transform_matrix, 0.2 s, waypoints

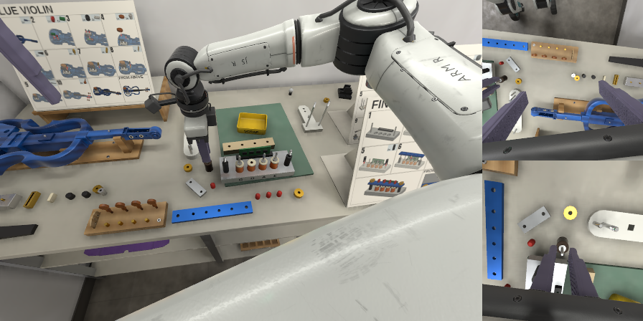R 503 -60 78, 0 0 -100, 97 -25 0, 22. L 483 219 346, 0 0 -100, 0 100 0, 128. Base. Head -22 53. Camera 139 -28 511, 56 -22 -80, -37 -93 0
right matrix: 0.247 0.969 0.002 0.503 0.969 -0.247 -0.001 -0.060 0.000 0.002 -1.000 0.078; gripper: 0.022
left matrix: -1.000 -0.001 0.000 0.483 -0.001 1.000 0.000 0.219 0.000 0.000 -1.000 0.346; gripper: 0.128
base: 0.000 0.000 0.000
head: -0.382 0.925

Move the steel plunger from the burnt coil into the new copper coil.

right matrix: 0.247 0.969 0.003 0.503 0.969 -0.247 -0.002 -0.060 -0.001 0.003 -1.000 0.069
